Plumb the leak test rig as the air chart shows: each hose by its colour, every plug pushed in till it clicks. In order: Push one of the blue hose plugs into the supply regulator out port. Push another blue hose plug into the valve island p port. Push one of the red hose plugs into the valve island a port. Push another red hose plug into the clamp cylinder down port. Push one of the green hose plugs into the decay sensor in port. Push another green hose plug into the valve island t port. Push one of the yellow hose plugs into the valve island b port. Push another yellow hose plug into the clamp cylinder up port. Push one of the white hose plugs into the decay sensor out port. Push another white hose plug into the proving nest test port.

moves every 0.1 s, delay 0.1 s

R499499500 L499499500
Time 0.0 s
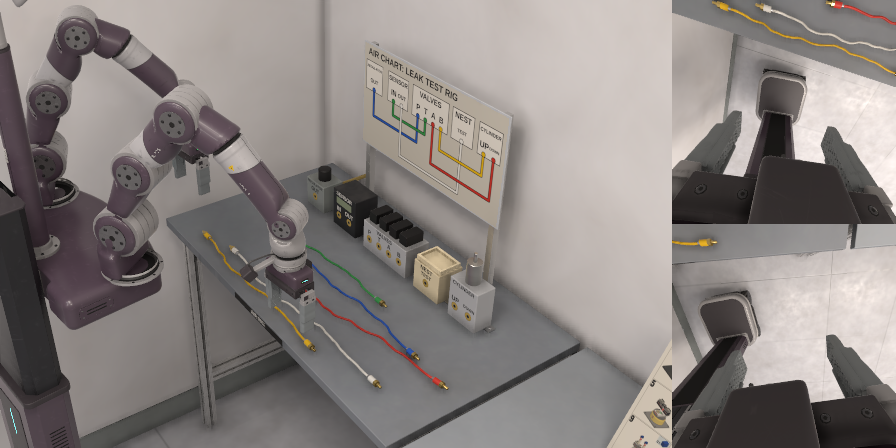C533 R475785602499600501564501423094e428679618 L412777719499600500564501423094e360674710

B503498499
B511492496
L500500501 B522484492
B533477488
B541471486
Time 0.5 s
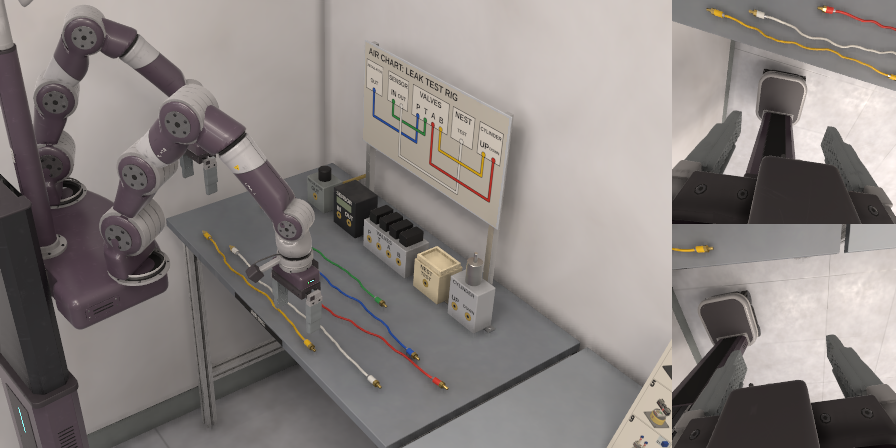C533 R481784600500600501563500422094e434679618 L419777718500600500563500422094e367674710

B547467484
B549465482
R498499500 B549464482
B547466484
B541471485
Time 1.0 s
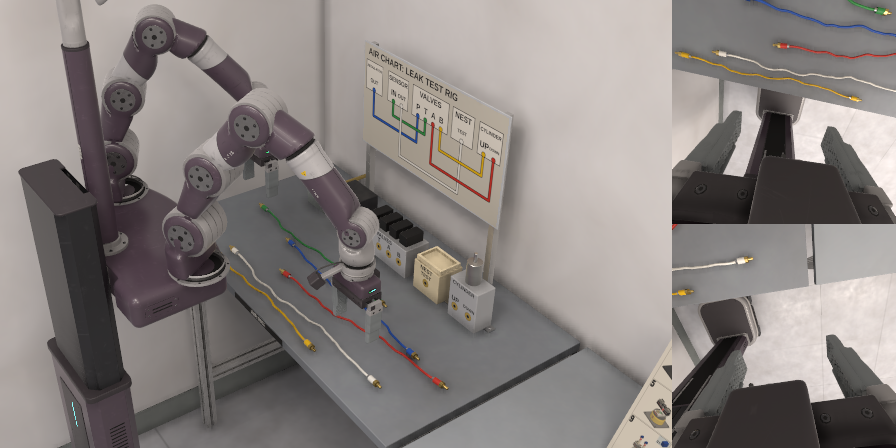C533 R511785594499600501558501418094e462679615 L457777716499600500558501418094e401674711

B533476488
B524483492
B514491495
hold
hold
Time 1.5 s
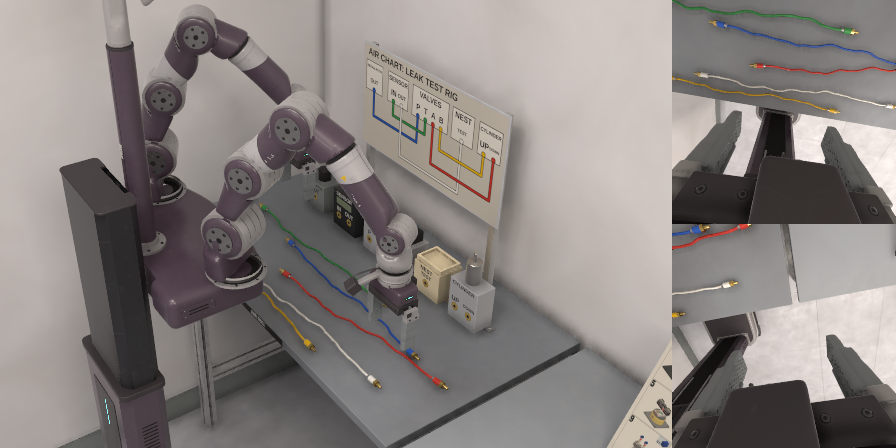C533 R525785590499600501555501416094e479678612 L476777713499600500555501416094e422674710

hold
hold
hold
hold
hold
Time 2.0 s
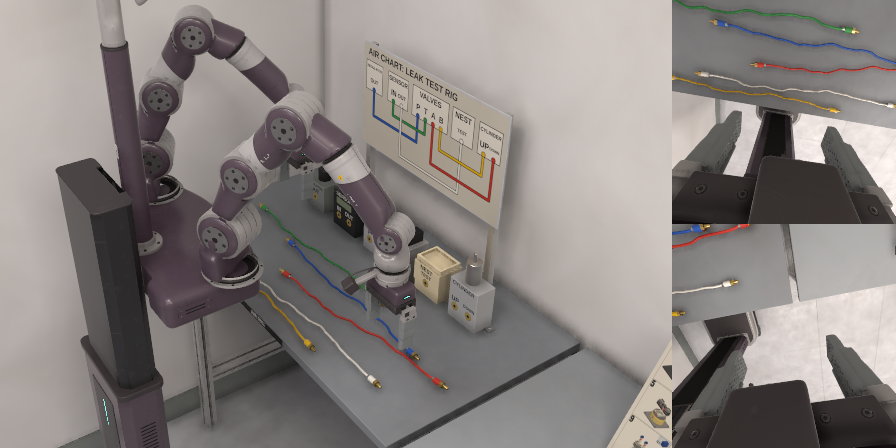C533 R524785590499600501555501416094e480679612 L474777713499600500555501416094e423674710

hold
hold
hold
R499501500 L499501500
R500506500e500507500 L500506500e500507500
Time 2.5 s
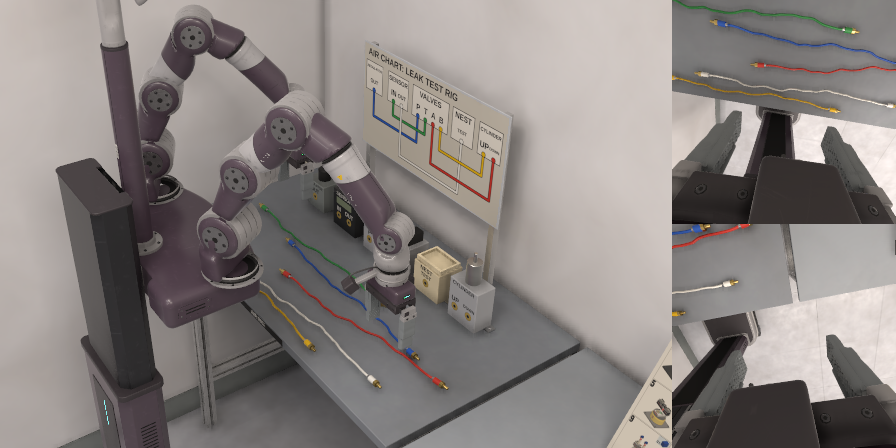C533 R524785590499600501555501416094e480679612 L474777713499600500555501416094e423674710

R499513501e500515500 L499514501e500515500
R498519501e500520500 L498520501e500520500
R498524501e502522499 L498524501e503522500
R499524500e503523499 L499524500e503522500
R499520500e501521499 L499521500e501521500
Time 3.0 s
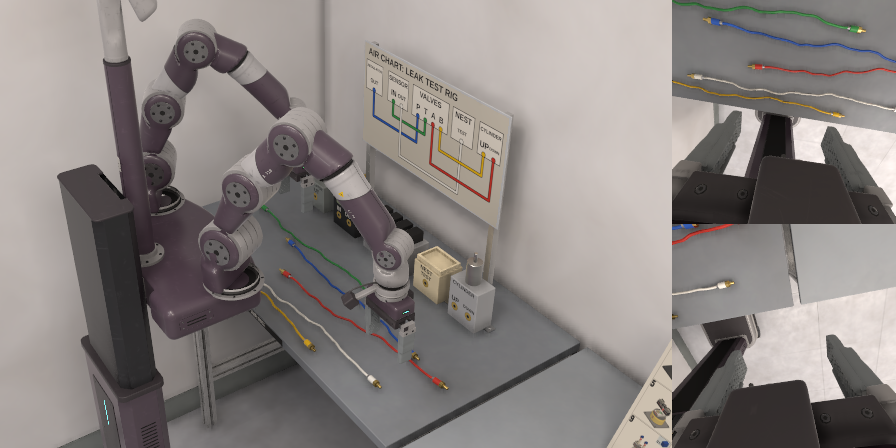C533 R524794590499600501555501416094e480687611 L475786713499600500555501416094e424682710

R499518500e500520500 L499519500e499520500
R498519501e500521500 L498520501e500520500
R498519501e500520500 L498519501e500520500
R499518500e500520500 L498519501e500520500
R499519500e500520500 L499519500e500520500
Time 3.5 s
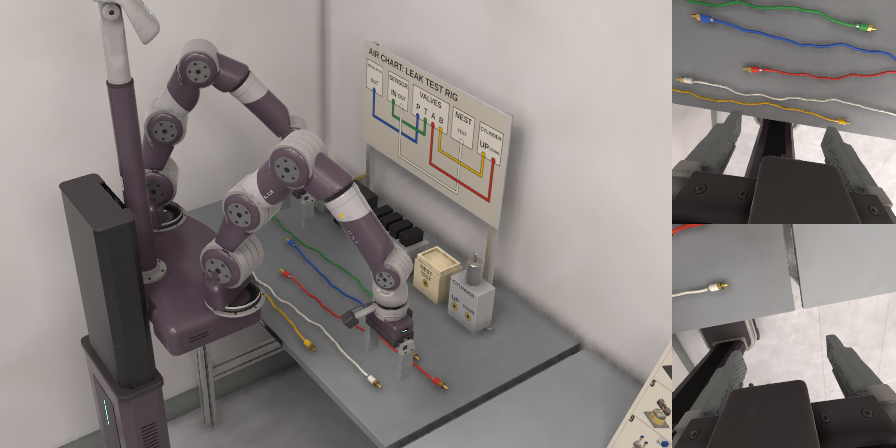C533 R524807590499600501555501416094e481698611 L475799714499600500555501416094e424693710

R499519500e500520500 L499519500e500520500
R499516501e499519501 L499516500e498519500
R499510501e497515502 L498511500e496516500
hold
hold
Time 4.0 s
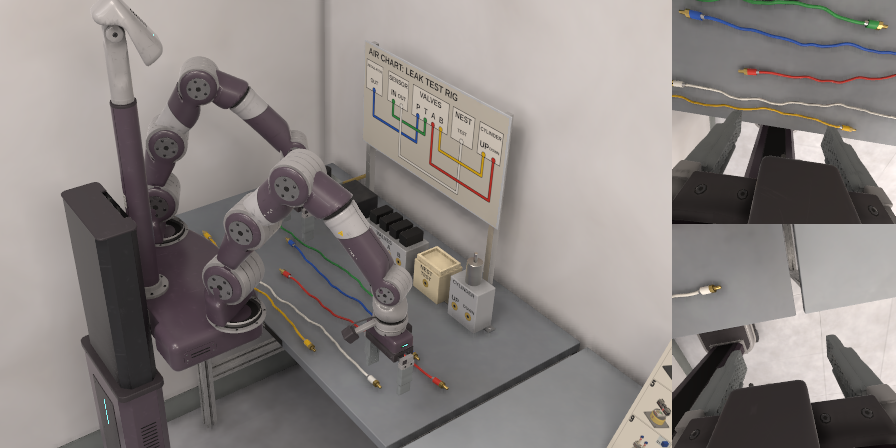C533 R525815590499600501555501416094e480708612 L475807713499600500555501416094e423704710

hold
hold
hold
R500501505500505499460 L499501504500495499460
R501502510501510498460 L499503509501490498460
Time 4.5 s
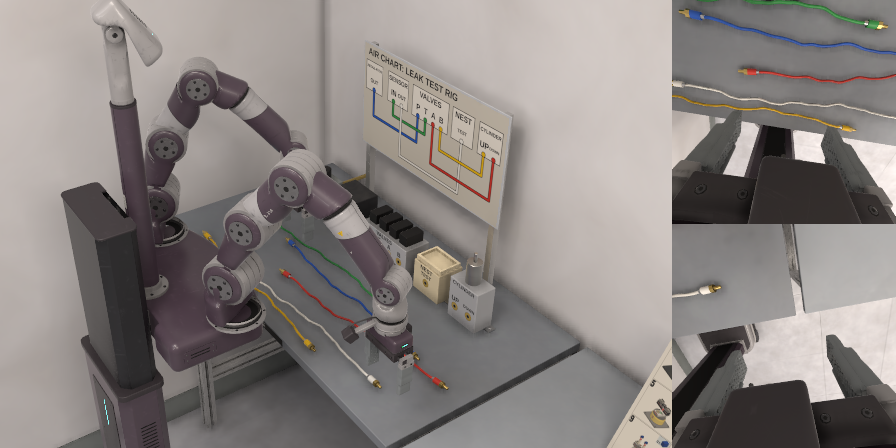C533 R525815590500600501554501416094e480709612 L475807713499600500556501417094e423704710

R503504515501514498460 L499506513502486498460
R505505518501517497478 L499508515502483498477
R507507523502518497500 L499510519502482498500
R508509528502518496500 L498512524502482498500
R508510533501517496500 L498514527503482498500
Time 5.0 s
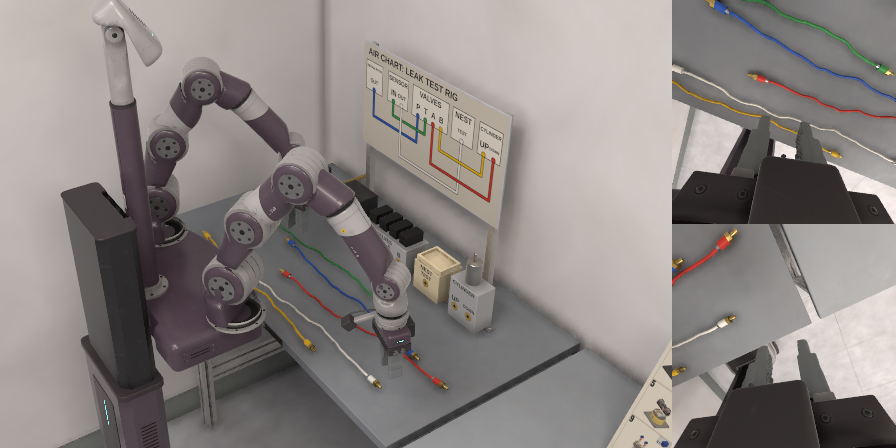C533 R528819600504600502527501404032e481709615 L475812722502600503578501437032e424705712

R509511536501517496500 L498516529503482498500
R510512537501518497500 L498516531503482498500
R511512537501518496500 L498517531504482498500
R510512537500518496500 L498517530504482498500
R509513537500518496500 L498516530504482498500
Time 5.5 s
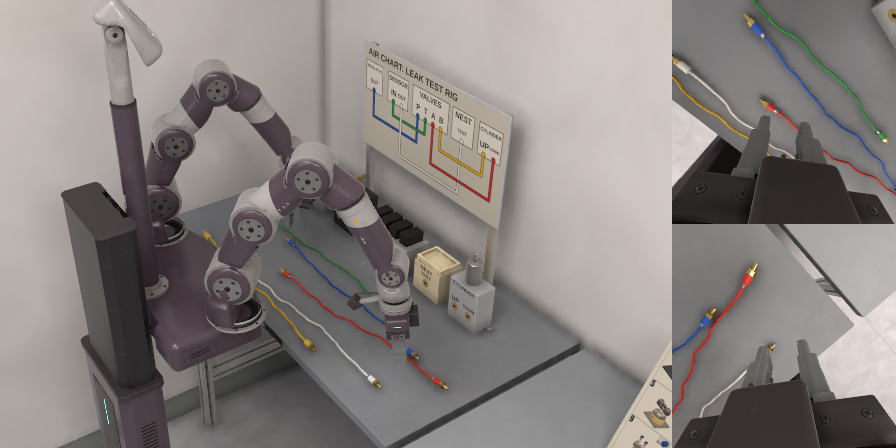C533 R534826619511599499493500400032e486711623 L475821738503600509594501467032e430709719

R510512536501518496500 L497516531504482499500
R510512536501518496500 L497517531504482499500
R510513536500517497500 L497517530504482500500
R510513536499517497500 L497516530504482500500
R509512534499518496500 L498516529504482500500
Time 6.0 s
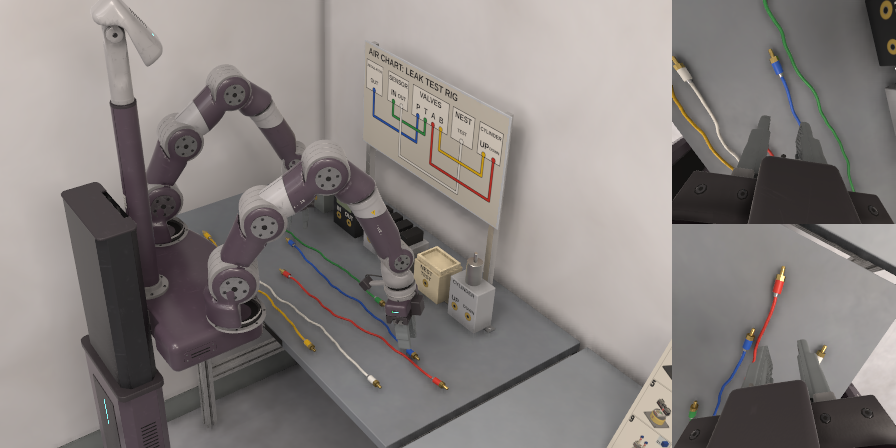C533 R540833638515599493460500409032e493717635 L474831754499599516600501501032e437716728

R508512531499518496500 L498516527504482500500
R506511526499518497500 L497515522504482500500
R505510521499517497500 L497513518504482500500
R504508515499517497500 L497510514504482500500
R502506510499516497500 L498509509504484501500
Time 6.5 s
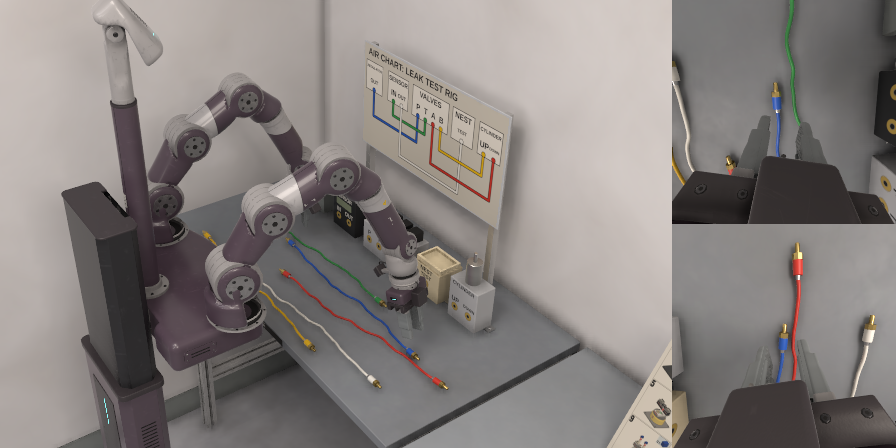C533 R544840653516597484431500427032e498725648 L473839766492598520594500535032e443724735

R501505506499514498500 L498507505503487501500
R500504503499510499500 L498505502502490501500
R499502500499505499500 L499502501501494500500
hold
hold
